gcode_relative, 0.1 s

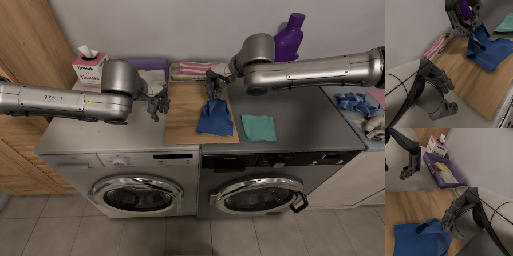R 666 -79 123, 3 3 -100, 78 63 4, 0, tips 18 47 132, 25 61 134, 7 60 134, -11 57 131. L 597 113 97, 0 1 -100, -92 38 1, 29, tips 15 -28 134, 25 -73 135, 7 -73 135, -11 -74 131. Base. Head 0 49. Camera 134 0 554, 66 0 -76, 0 -100 0

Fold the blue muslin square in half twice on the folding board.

T1 G91 G1 X4.3 Y-5.0 Z-1.8 A0.2 B-0.2 C0.8 S0.0
T2 G91 G1 X0.0 Y0.0 Z0.0 A0.0 B0.0 C0.0 S29.4
